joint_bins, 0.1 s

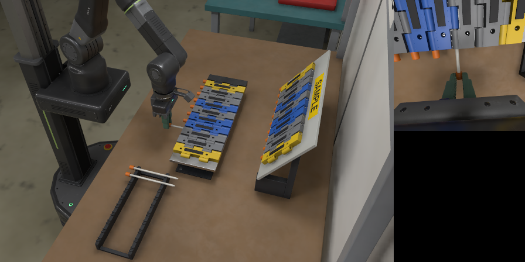R joints 16 35 98 0 47 -16, 458 -184 74, 0 0 -100, 0 -100 0, 12. Torso joints 480. Base. Camera 862 -1085 1009, -22 67 -70, 95 30 -1

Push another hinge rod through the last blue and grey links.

127 132 121 128 131 129 0 128 128 128 128
